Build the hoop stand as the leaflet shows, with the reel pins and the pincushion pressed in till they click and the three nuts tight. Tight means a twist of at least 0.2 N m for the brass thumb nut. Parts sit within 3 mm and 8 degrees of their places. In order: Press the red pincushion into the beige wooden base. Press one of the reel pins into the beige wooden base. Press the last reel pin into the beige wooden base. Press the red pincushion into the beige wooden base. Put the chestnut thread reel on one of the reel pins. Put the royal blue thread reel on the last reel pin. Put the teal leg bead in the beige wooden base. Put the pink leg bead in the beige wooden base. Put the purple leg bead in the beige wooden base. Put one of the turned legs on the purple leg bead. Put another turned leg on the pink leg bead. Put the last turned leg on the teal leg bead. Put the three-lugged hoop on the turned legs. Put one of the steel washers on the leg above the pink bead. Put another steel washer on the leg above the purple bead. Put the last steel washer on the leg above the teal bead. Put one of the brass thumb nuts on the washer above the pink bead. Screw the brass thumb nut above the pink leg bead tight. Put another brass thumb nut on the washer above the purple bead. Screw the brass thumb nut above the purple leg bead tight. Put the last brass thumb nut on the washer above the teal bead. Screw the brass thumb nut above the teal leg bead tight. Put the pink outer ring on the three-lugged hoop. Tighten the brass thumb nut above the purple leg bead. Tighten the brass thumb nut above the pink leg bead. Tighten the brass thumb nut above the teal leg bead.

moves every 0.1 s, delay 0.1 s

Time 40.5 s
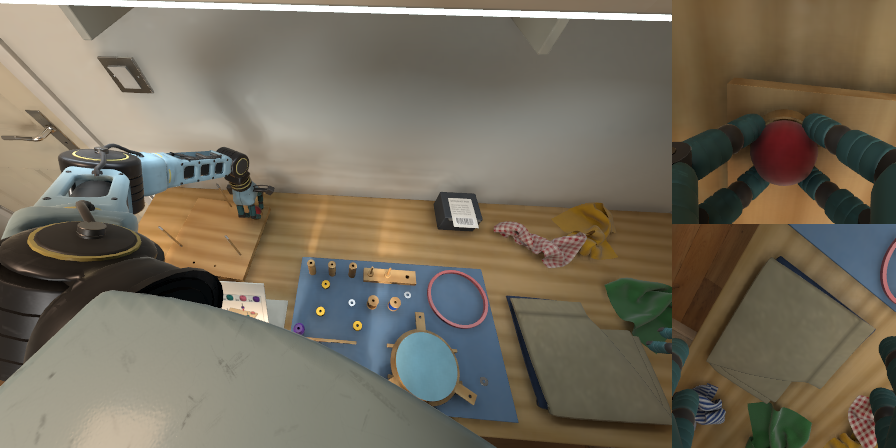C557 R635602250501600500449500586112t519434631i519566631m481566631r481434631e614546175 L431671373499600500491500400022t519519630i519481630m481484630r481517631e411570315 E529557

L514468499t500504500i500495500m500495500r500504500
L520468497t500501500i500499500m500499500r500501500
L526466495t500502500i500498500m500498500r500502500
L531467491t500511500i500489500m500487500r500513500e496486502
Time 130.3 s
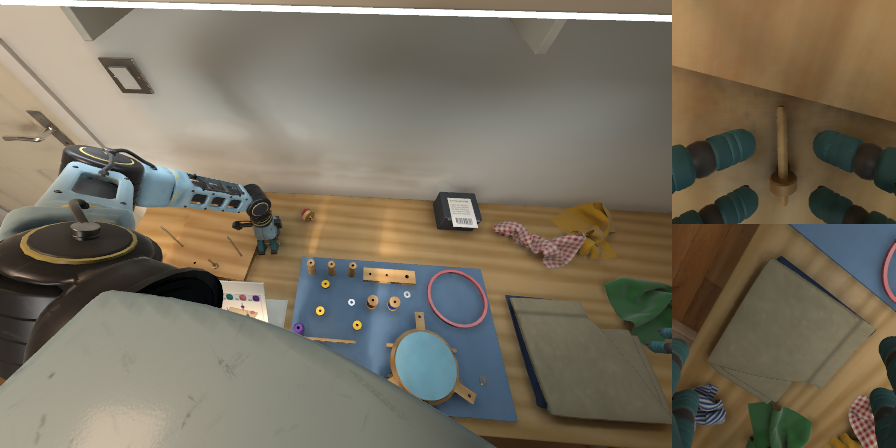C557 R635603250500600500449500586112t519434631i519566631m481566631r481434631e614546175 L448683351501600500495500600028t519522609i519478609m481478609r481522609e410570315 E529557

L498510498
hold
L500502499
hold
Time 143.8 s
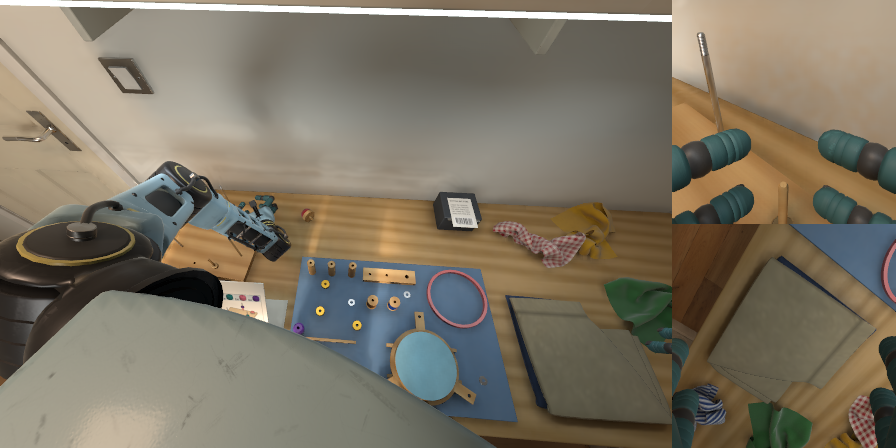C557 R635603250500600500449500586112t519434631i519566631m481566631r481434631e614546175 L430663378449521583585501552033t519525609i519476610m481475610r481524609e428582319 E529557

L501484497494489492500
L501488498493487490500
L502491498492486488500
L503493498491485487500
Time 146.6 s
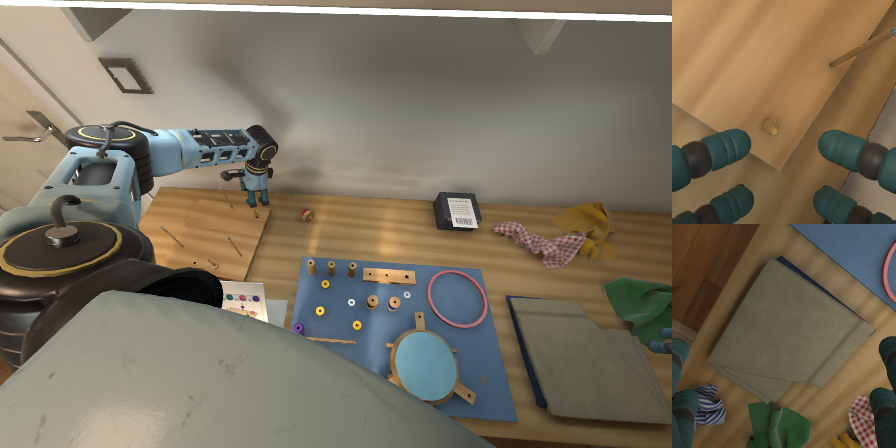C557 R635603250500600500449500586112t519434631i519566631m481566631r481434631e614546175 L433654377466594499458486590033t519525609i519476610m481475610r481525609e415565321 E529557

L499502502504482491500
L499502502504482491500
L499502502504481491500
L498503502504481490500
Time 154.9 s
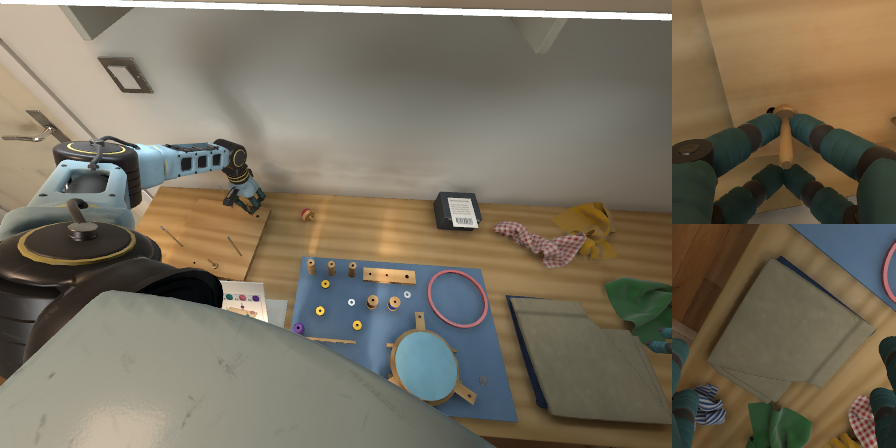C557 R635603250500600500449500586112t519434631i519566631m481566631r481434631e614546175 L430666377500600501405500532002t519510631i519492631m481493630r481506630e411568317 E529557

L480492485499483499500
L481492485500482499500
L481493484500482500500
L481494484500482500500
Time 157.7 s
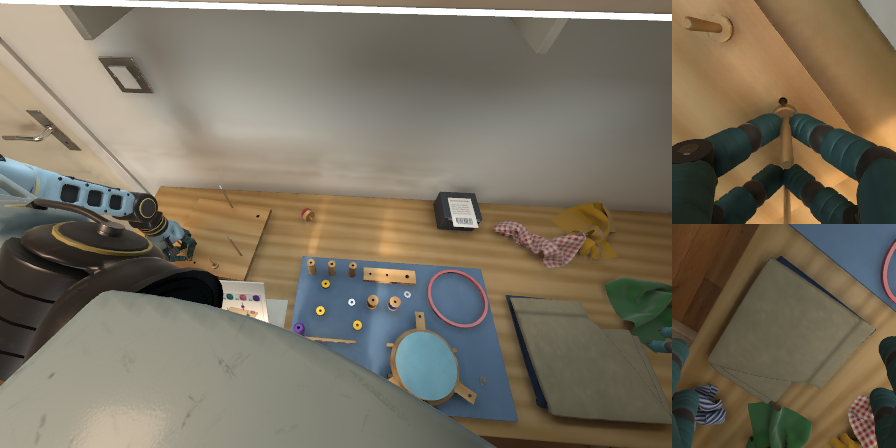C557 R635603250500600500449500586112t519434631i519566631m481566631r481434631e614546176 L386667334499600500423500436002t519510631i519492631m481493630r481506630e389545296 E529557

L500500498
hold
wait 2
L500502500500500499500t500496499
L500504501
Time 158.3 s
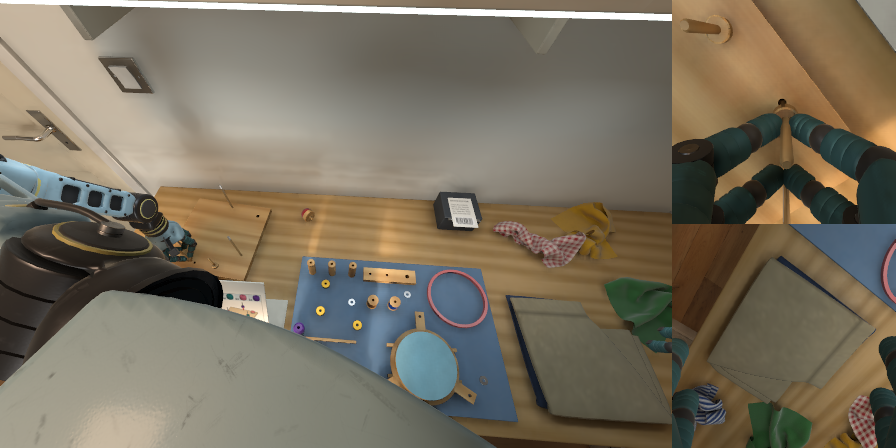C557 R635603250500600500449500586112t519434631i519566631m481566631r481434631e614546176 L386667334499600500423500436002t519510631i519492631m481493630r481506630e389545297 E529557

L501505500
L500505500
L500505499
L500504500
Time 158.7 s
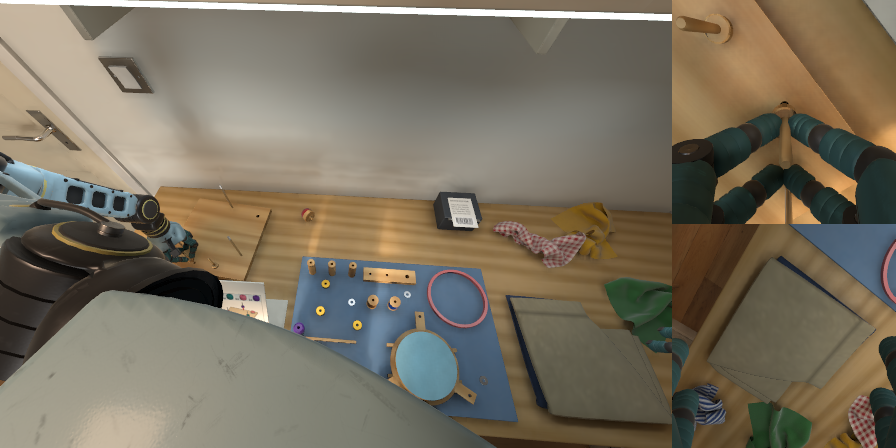C557 R635603250500600500449500586112t519434631i519566631m481566631r481434631e614546176 L387669335500600500423500436002t519510631i519491631m481493630r481506630e390546297 E529557

hold
hold
hold
L499501498
L499503498
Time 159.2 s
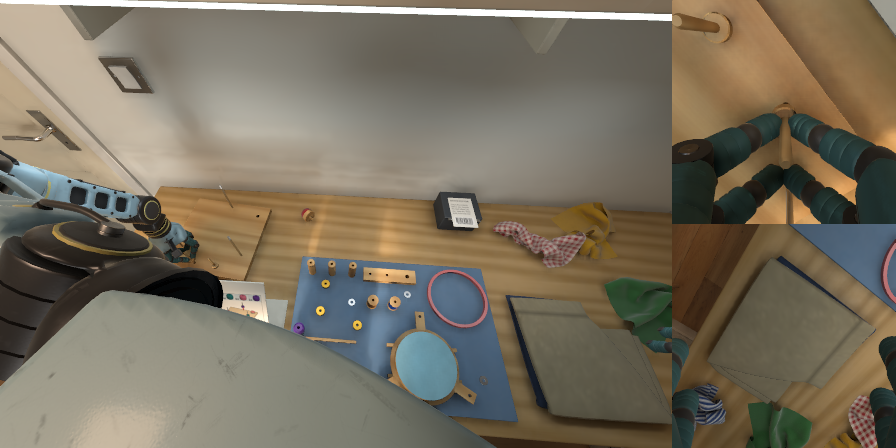C557 R635603250500600500449500586112t519434631i519566631m481566631r481434631e614546176 L387670335500600500423500436002t519510631i519491631m481493630r481506630e390547298 E529557

L500505498
L500505499
L500505499
L501505499
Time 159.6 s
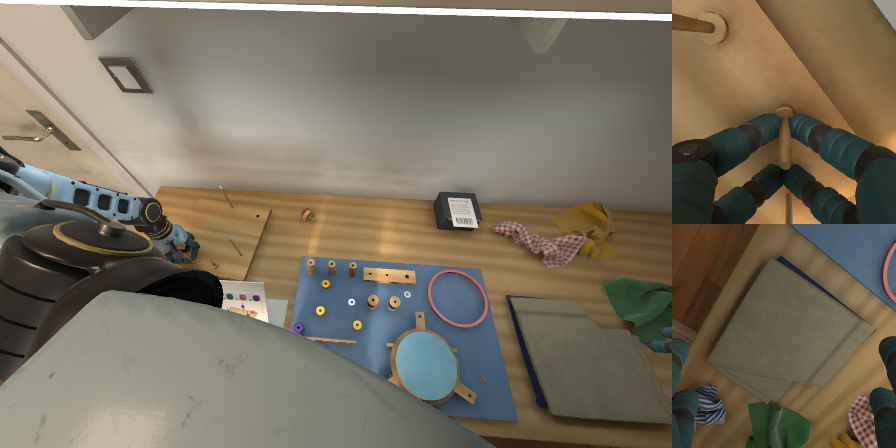C557 R635603250500600500449500586112t519434631i519566631m481566631r481434631e614546176 L387671335500600500423500436002t519509631i519491631m481493630r481506630e390549298 E529557

hold
hold
hold
hold
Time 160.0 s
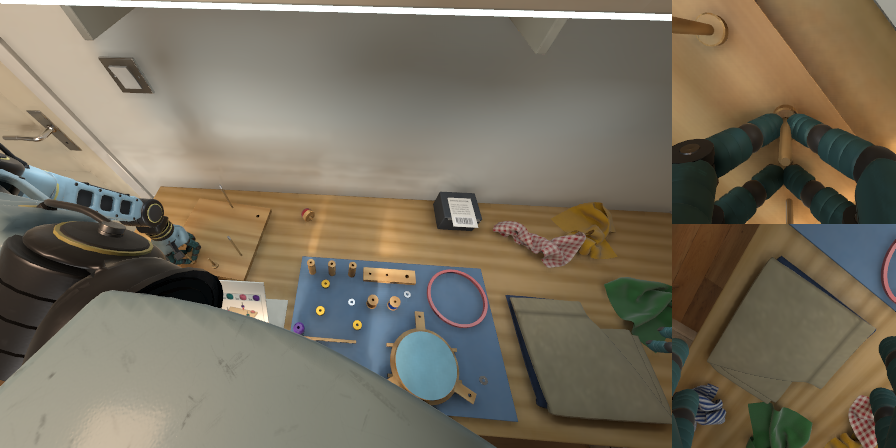C557 R635603250500600500449500586112t519434631i519566631m481566631r481434631e614546176 L387672335500600500423500436000t519509631i519492631m481493630r481506630e390550299 E529557

L500503499t500494498i500509497m500508497r500492497
L500504499t500491496i500513494m500513494r500487494
L500505499i500514494m500513494
L499506500m500513494r500487494
L499507500
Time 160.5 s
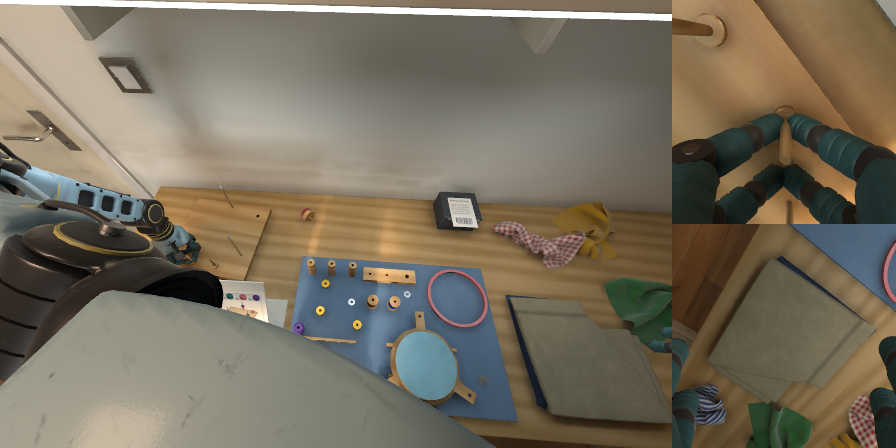C557 R635603250500600500449500586112t519434631i519566631m481566631r481434631e614546176 L387673335500600500423500436000t519508631i519493631m481494630r481506630e391550299 E529557

L499507499
L499506499
hold
hold
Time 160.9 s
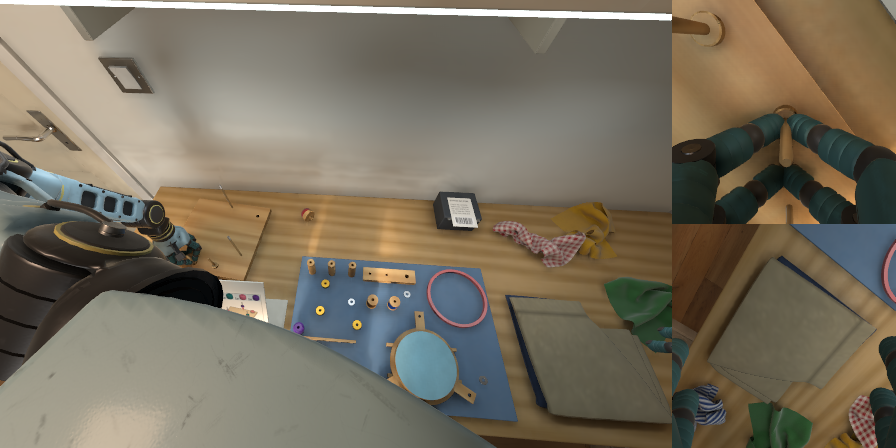C557 R635603250500600500449500586112t519434631i519566631m481566631r481434631e614546176 L387674335500600500423500436000t519508631i519493631m481494630r481505630e391551300 E529557

L499505499
L499506499
L499507499
L499508499
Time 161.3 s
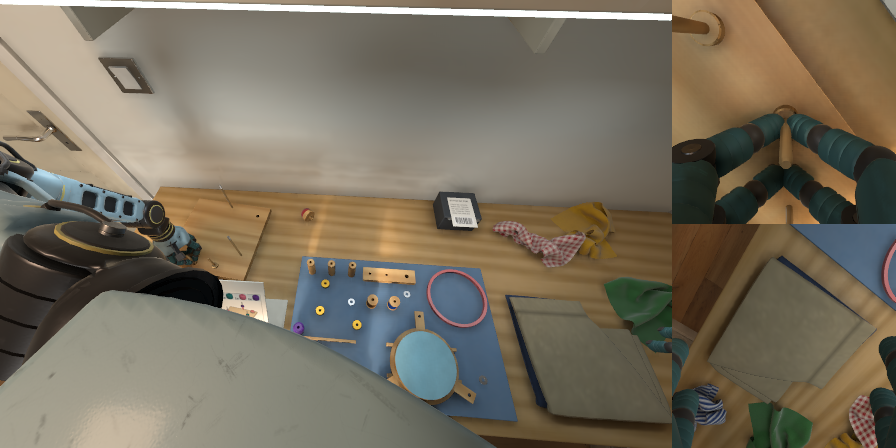C557 R635603250500600500449500586112t519434631i519566631m481566631r481434631e614546176 L386674335500600500423500436000t519508631i519493631m481494630r481505630e391551300 E529557

hold
L499508499
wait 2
L499506499t500493497i500511495m500510495r500490495
L499503499t500494498i500509496m500508496r500492496
L499501499t500495498i500508497m500507497r500493497
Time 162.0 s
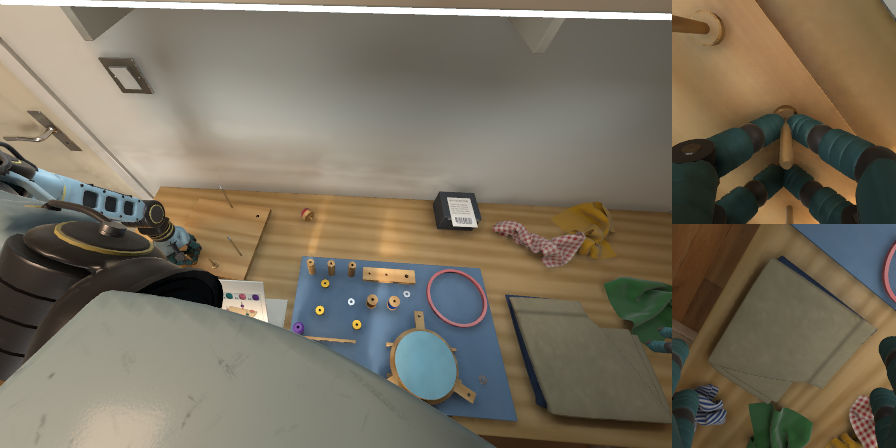C557 R635603250500600500449500586112t519434631i519566631m481566631r481434631e614546176 L386674335500600500423500436000t518509631i519493631m481494630r481506630e391552300 E529557

L499499499t500496499i500507498m500506498r500494498
L499497499i500506498m500505498r500495498
L499496499t500497499i500505498m500505498r500496498
L499496499m500504498
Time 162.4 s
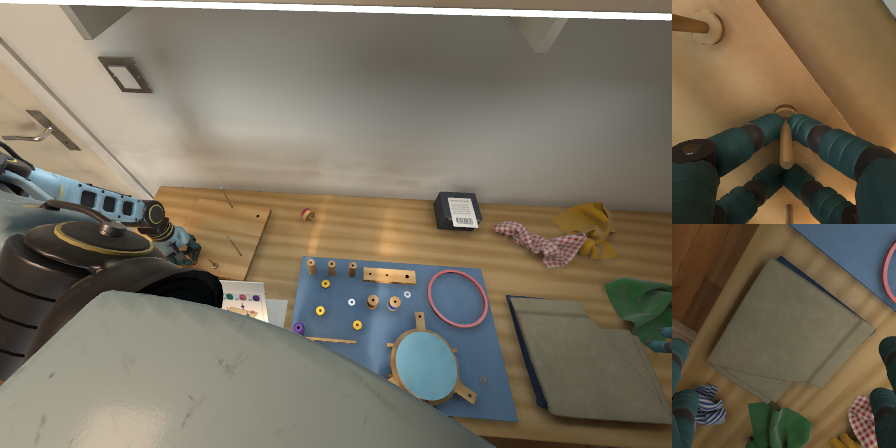C557 R635602250500600500449500586112t519434631i519566631m481566631r481434631e614546176 L387674335500600500423500436000t518509631i519493631m481494631r481506631e391551299 E529557

L499495499
L500495499t500498499
L500495499i500505498r500496499
Lm500504499
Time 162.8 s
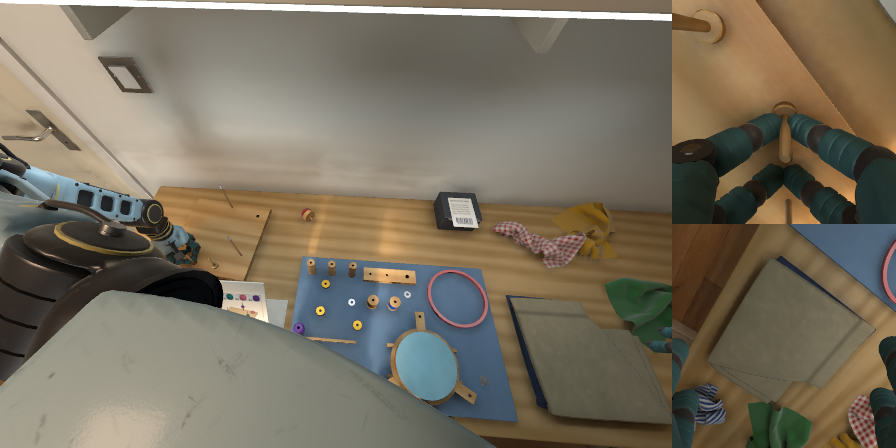C557 R635602250500600500449500586112t519434631i519566631m481566631r481434631e614546176 L387673335500600500423500436001t518509631i519492631m481494631r481506631e391550299 E529557

hold
L500498498
Lr500497498
hold
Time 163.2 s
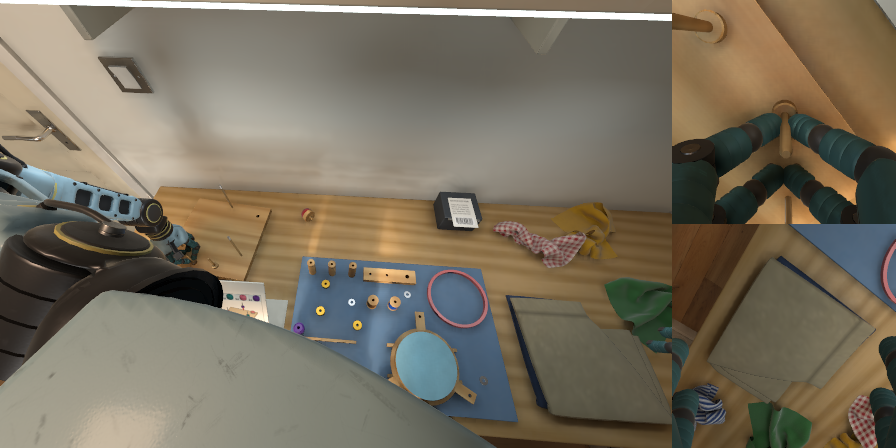C557 R635602250500600500449500586112t519434631i519566631m481566631r481434631e614546176 L387672334500600500423500436002t518509631i519491632m481493631r481506631e390549299 E529557

Lt500498499i500504498m500503499r500497499
Lt500499500i500502500m500501500r500499500
L500499499t500501500i500499500m500499500r500501500
Lt500504500i500497500m500496500r500503500
Lt500506500i500495500m500494500r500505500
Lt500511500i500488499m500487500r500513500
Lt500508500i500490499
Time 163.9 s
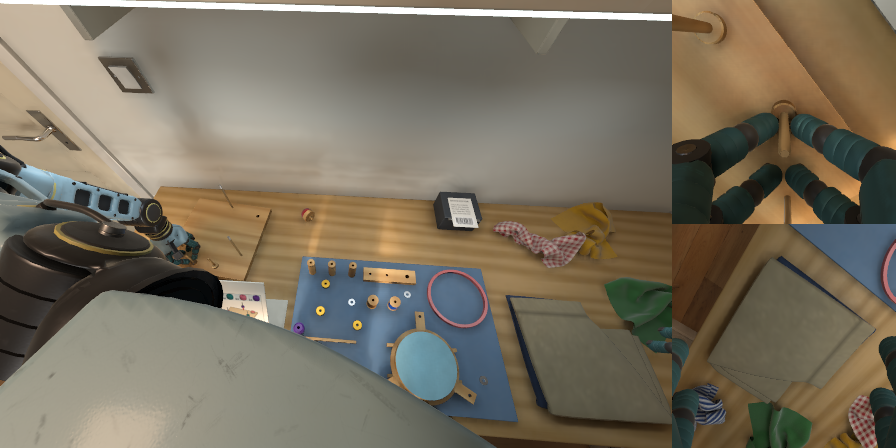C557 R635603250500600500449500586112t519434631i519566631m481566631r481434631e614546176 L387672334500600500423500436009t518513631i519488632m481490631r481510631e390549299 E529557

Li500494499
hold
hold
hold
hold
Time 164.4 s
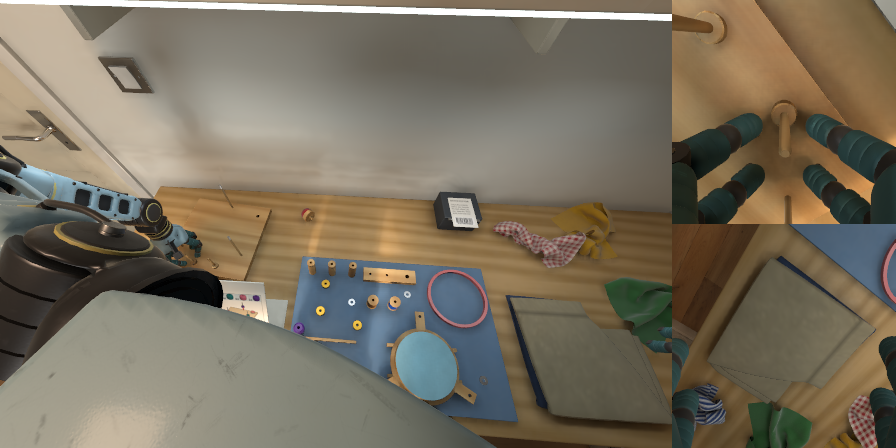C557 R635603250500600500449500586112t519434631i519566631m481566631r481434631e614546176 L387672335500600500423500436025t518521631i519479631m481479631r481521631e390549299 E529557

L500497500
L500494500
L501487500
L501481499
L503474501
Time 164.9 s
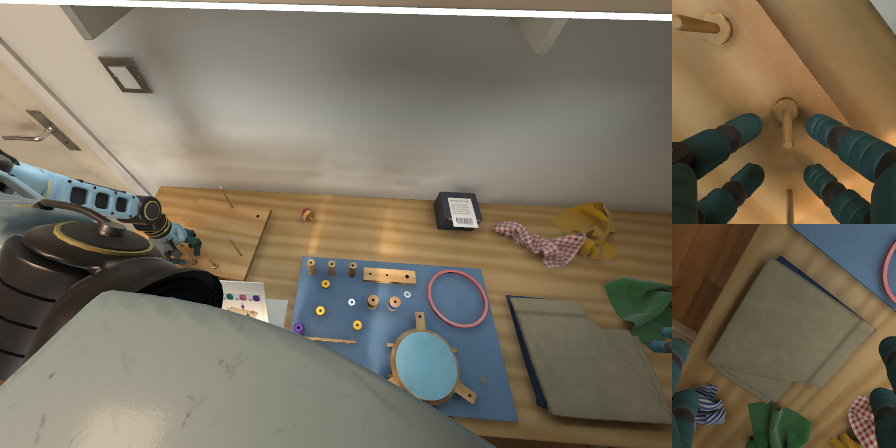C557 R635603250500600500449500586112t519434631i519566631m481566631r481434631e614546176 L387669335500600500423500436025t518521631i519479631m481479631r481521631e390547298 E529557

L506471504
L510468510e495485488
L514467515
L519467521
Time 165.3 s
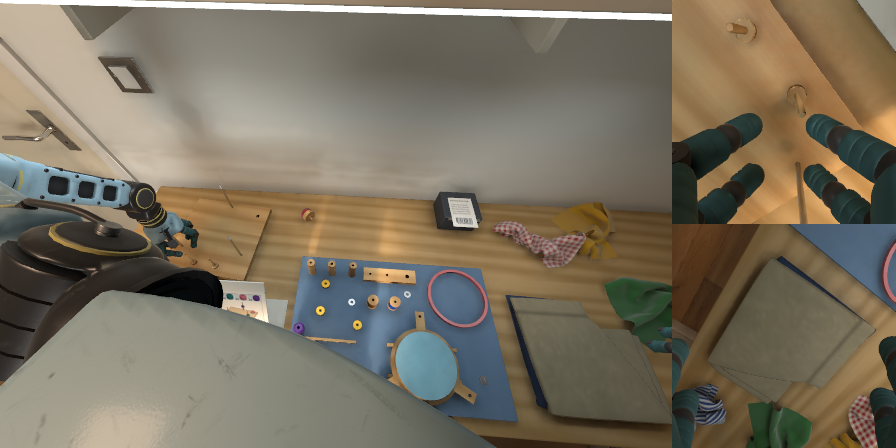C557 R635602250500600500449500586112t519434631i519566631m481566631r481434631e614546176 L389658337500600500423500436025t518521631i519479631m481479631r481521631e388541294 E529557

L524469524t500501500i500499500m500499500r500501500
L529472526
L534477527t500502500i500498500m500498500r500502500
L538482526
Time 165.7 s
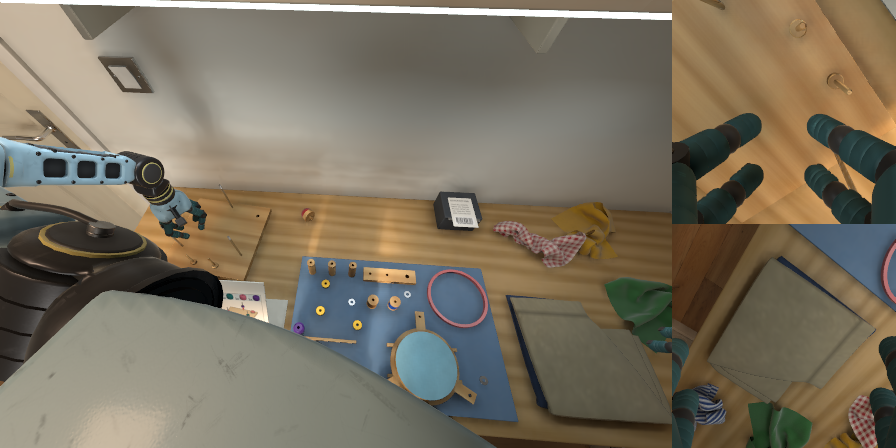C557 R635602250500600500449500586112t519434631i519566631m481566631r481434631e614546176 L398647346500600500423500436027t518522631i519478631m481479631r481522631e388538293 E529557

L541487526500499500500t500503500i500497500m500497500r500503500
L544493525
L547497524t500503500i500496500m500496500r500503500
L548499522
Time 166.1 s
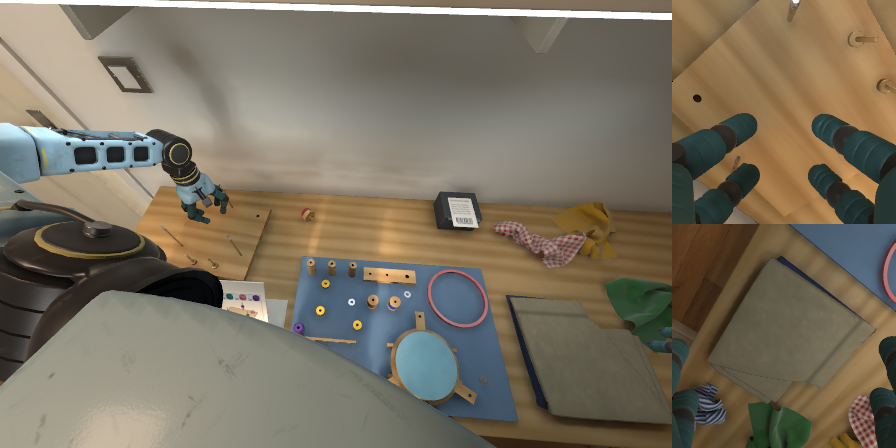C557 R635602250500600500449500586112t519434631i519566631m481566631r481434631e614546176 L414643355500600500423499436033t518525631i519476631m481476631r481525631e390543297 E529557

L549499520501500500500t500504500i500496500m500496500r500504500
L548500519
L548503519t500505500i500496500m500495500r500505500
L548507518e524524525
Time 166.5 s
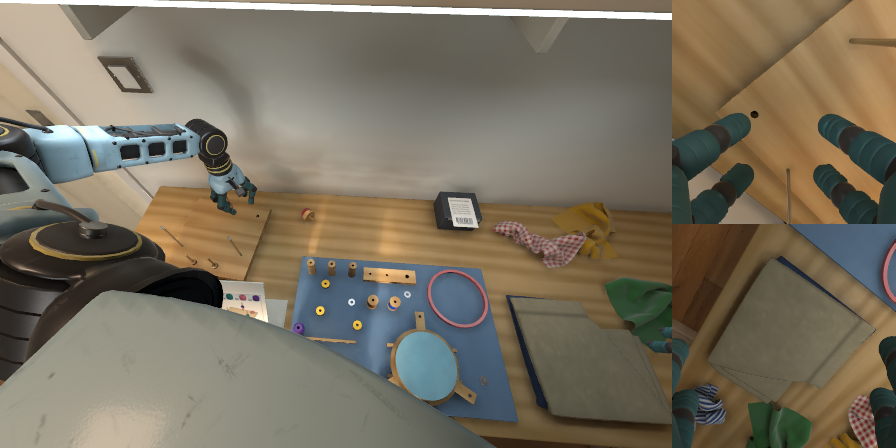C557 R635602250500600500449500586112t519434631i519566631m481566631r481434631e614546176 L431643363499600500423499436041t518529631i519472631m481472631r481528631e394552305 E529557

L548511518t500505500i500495500m500495500r500505500e528524525
L548514518r500504500
L547517517t500505500i500494500m500495500r500506500
L546518516m500496500
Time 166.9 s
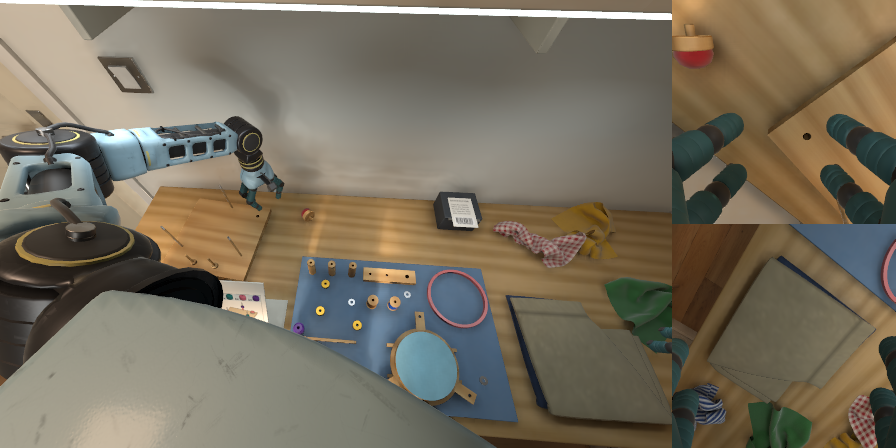C557 R635602250501600500449500586112t519434631i519566631m481566631r481434631e614546175 L449648370500600500424499436050t518534631i519467631m481467631r481533631e404561314 E529557

L545517515t500505500i500495500m500495500r500505500
L542518513t500503500i500496500
L538520510t500503500i500496500m500496500r500503500
L529524507
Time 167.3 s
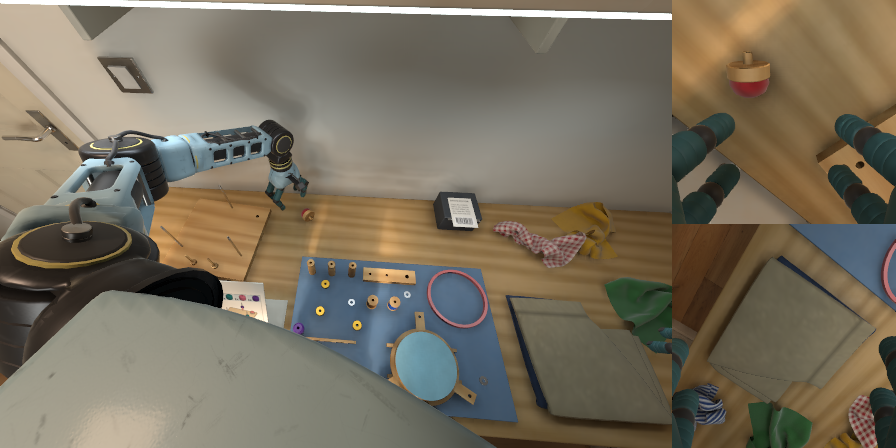C557 R635603250500600500449500586112t519434631i519566631m481566631r481434631e614546175 L465654375499600500424499436061t518539631i519462631m481462631r481538631e418569321 E529557

L521525504
L511523501
L506519499
L502514498
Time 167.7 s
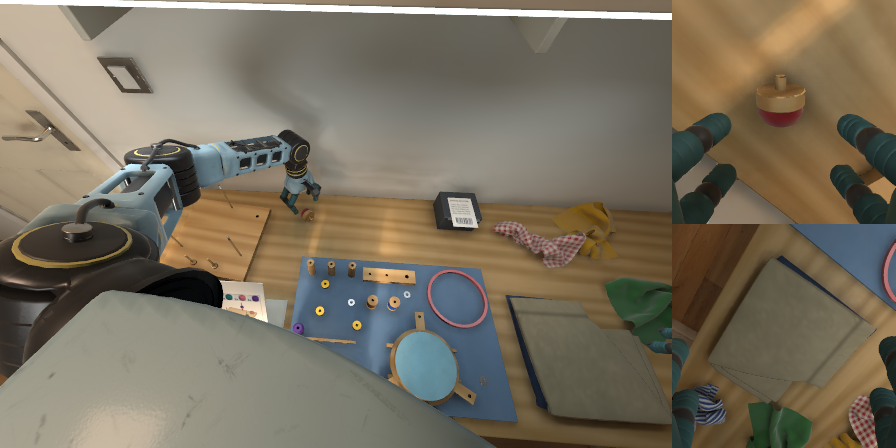C557 R634603250500600500449500586112t519434631i519566631m481566631r481434631e614546175 L472663377499600500424499436064t518540631i519460631m481460631r481539631e428575323 E529557

L500510498
hold
hold
hold
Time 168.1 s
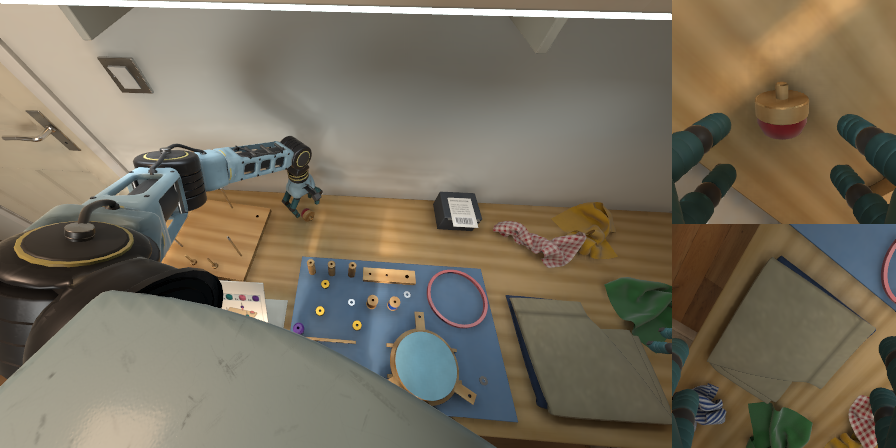C557 R635603250500600500449500586112t519434631i519566631m481566631r481434631e614546175 L473666377500600500423500436064t518540631i519460631m481460631r481539631e431577323 E529557

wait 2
L499501500
L499503500
L500506501
L500509501t500499500i500501500m500501500r500499500
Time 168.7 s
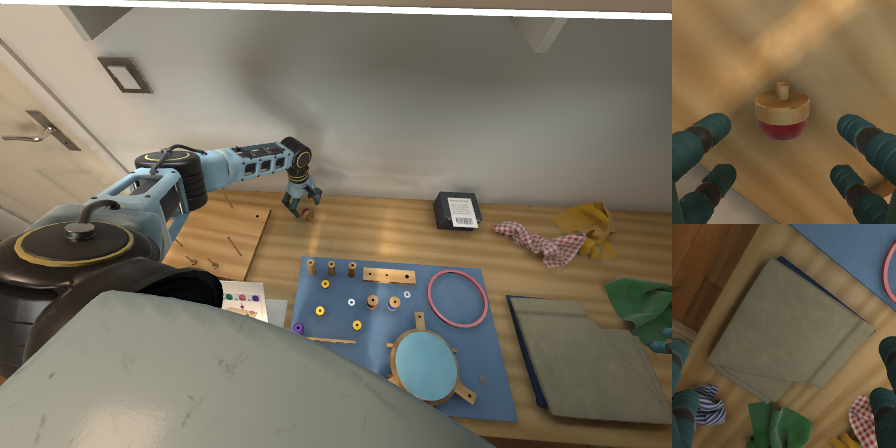C557 R635603250500600500449500586112t519434631i519566631m481566631r481434631e614546175 L473667377500600500423500436064t518540631i519460631m481460631r481539631e431577323 E529557

L500512501t500497500i500505500m500504500r500495500
L500514501i500503500m500503500r500498500
L499515500t500497500i500505500m500504500r500495500
L499516500t500498500i500502500m500502500r500499500
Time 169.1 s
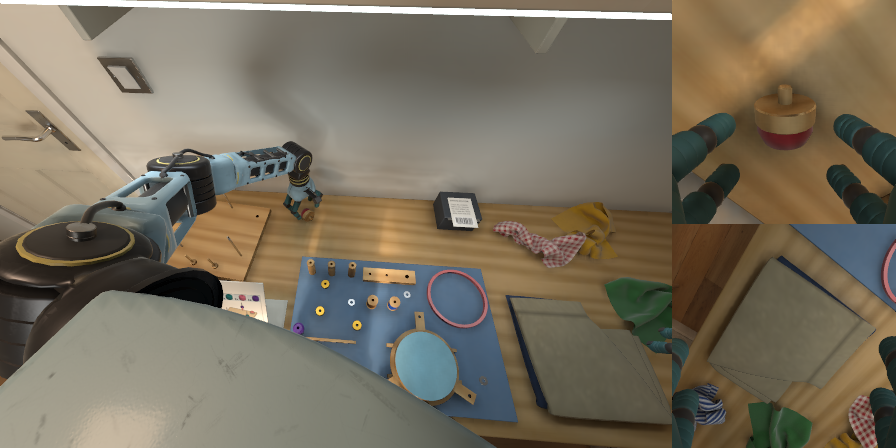C557 R634603250500600500449500586112t519434631i519566631m481566631r481434631e614546175 L473672378500600500423500436058t518537631i519463631m481463631r481537631e434580322 E529557

L499514500t500497499i500505499m500505499r500495499
L499511499t500499500i500501500m500500499r500499500
L499507499m500500499r500501500
L499505499i500499500m500499500r500502500
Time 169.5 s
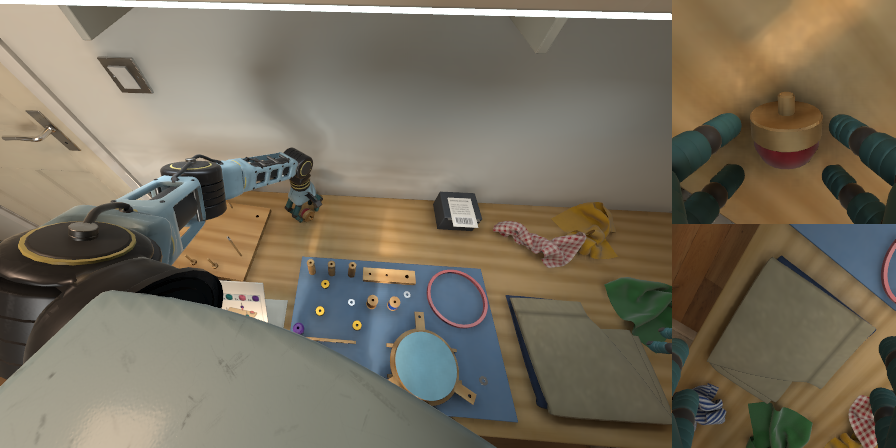C557 R634603250500600500449500586112t519434631i519566631m481566631r481434631e614546175 L473676378500600500423500436053t518535631i519466631m481465631r481534631e438582322 E529557

Li500499500r500501500
hold
hold
Lt500494500i500506500m500506500r500494500
Lt500488500i500512500m500512500r500488500
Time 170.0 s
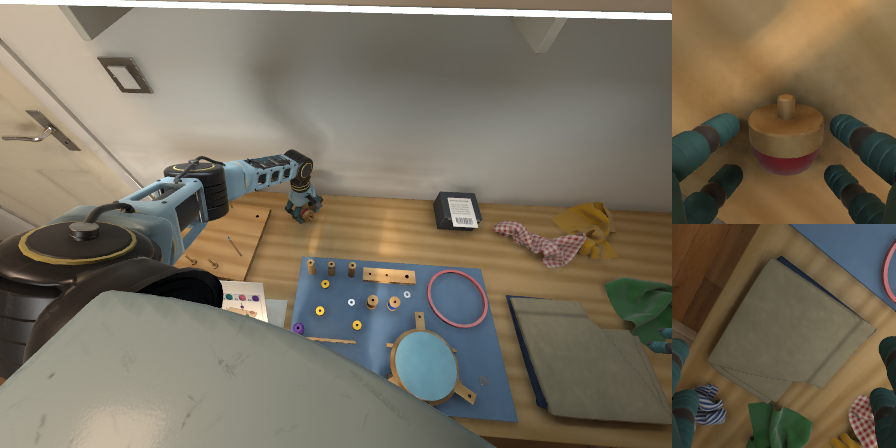C557 R634603250500600500449500586112t519434631i519566631m481566631r481434631e614546175 L473678378500600500423500436054t518535631i519465631m481465631r481535631e439583321 E529557

Lt500488500i500512500m500512500r500488500
Lt500498500i500502500m500502500r500497500
Lt500498499i500505499m500503499r500497499
Li500506498
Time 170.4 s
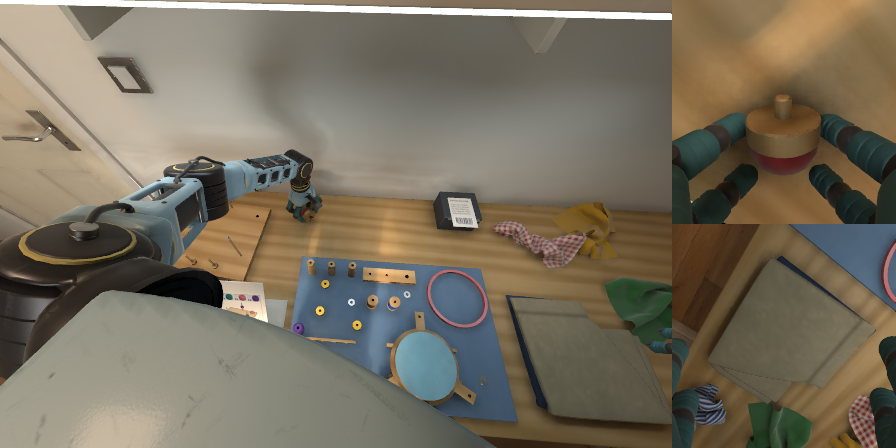C557 R634603250500600500449500586112t519434631i519566631m481566631r481434631e614546175 L473677378500600500423500436040t518528632i519471632m481474631r481525631e439583321 E529557

Lt500494499i500509498m500505499r500495499
hold
Li500507499
hold
hold
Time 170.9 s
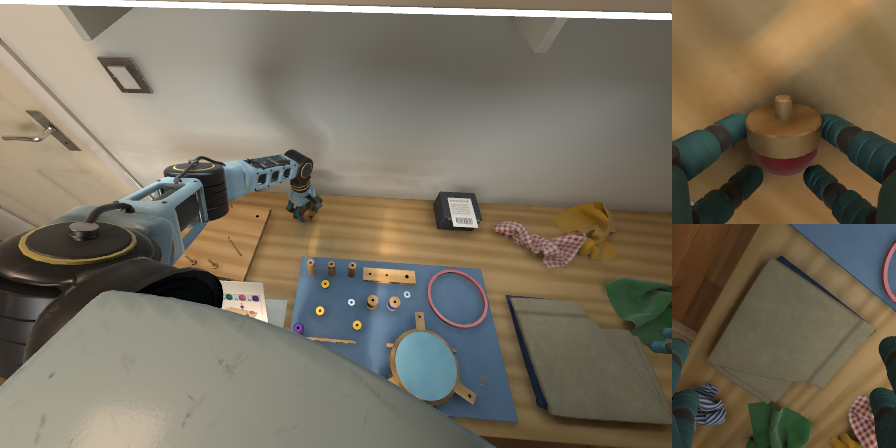C557 R634603250500600500449500586112t519434631i519566631m481566631r481434631e614546175 L473678378500600500423500436038t518527631i519472631m481479630r481521630e439583321 E529557

hold
L500499498
L502499496
L503499495
L503500495
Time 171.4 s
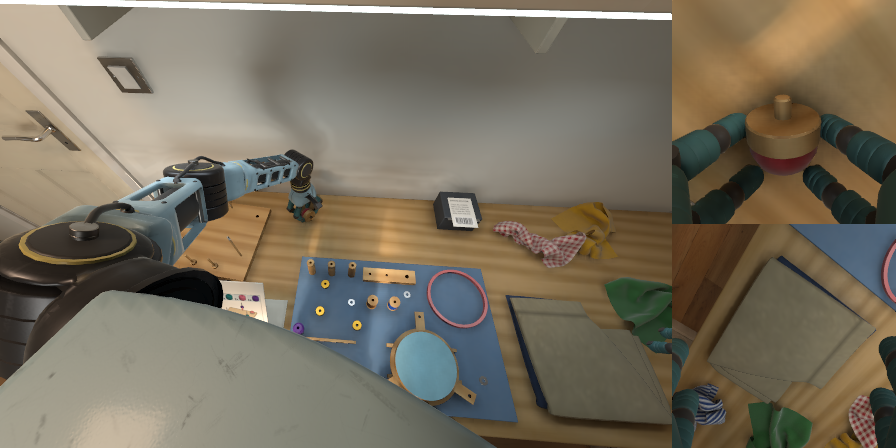C557 R634603250500600500449500586112t519434631i519566631m481566631r481434631e614546175 L473677377500600500423500436038t518527631i519472631m481479630r481521630e439583321 E529557

L502500495
L503500495
L503500496
L503501496
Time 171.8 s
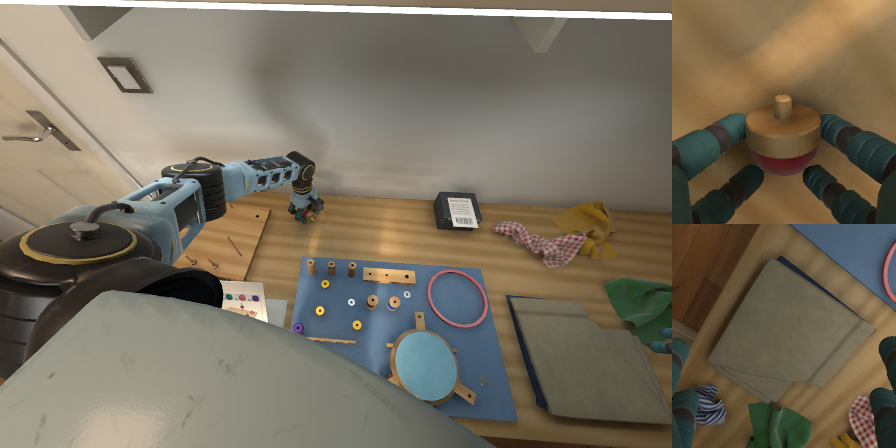C557 R634603250500600500449500586112t519434631i519566631m481566631r481434631e614546175 L474678376499600500423500436038t518527631i519472631m481479630r481521630e438583321 E529557

L503502496
L502502496
hold
hold
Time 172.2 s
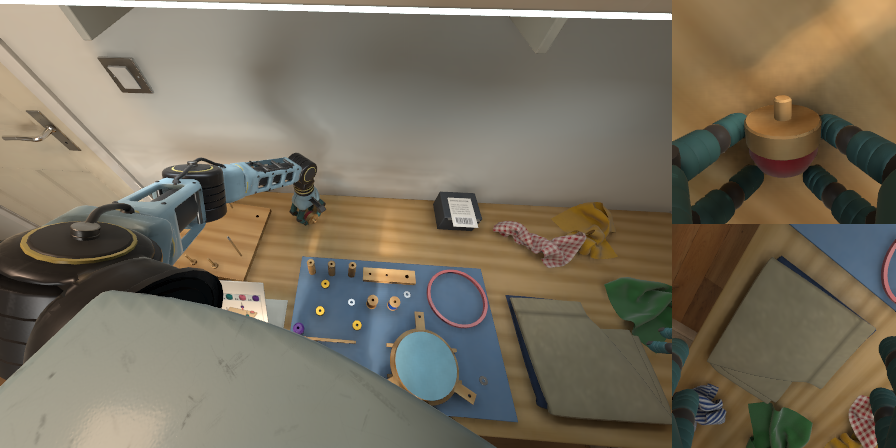C557 R635603250500600500449500586112t519434631i519566631m481566631r481434631e614546175 L476678375500600500423500436038t518526631i519472631m481479630r481521630e438583321 E529557

L499500499
hold
L499500499501499500500
L497498496503498502500
L494496494505496505500
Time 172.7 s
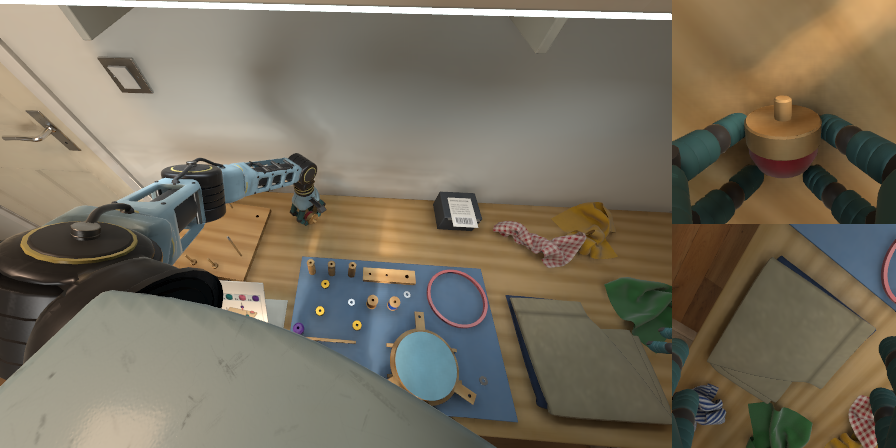C557 R634603250500600500449500586112t519434631i519566631m481566631r481434631e614546175 L476678374500600501424500435038t518526631i519472631m481479630r481521630e438583321 E529557

L492494491507494507500e486492501
L491493490508493508500
L491494488509492509500
L490496487509492510500
